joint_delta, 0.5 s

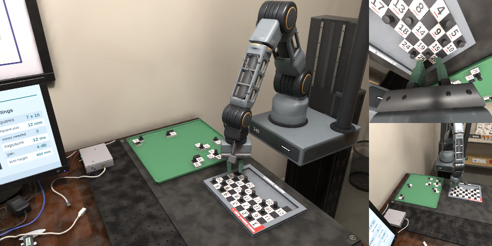R joints -20 28 121 0 31 -39, 420 130 842, 0 0 -100, 86 -51 0, 26. Torso joints 475. Base. Camera 936 817 1441, -39 -80 -45, -89 46 -4

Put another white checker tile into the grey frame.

R677451551504498460501 B500500500
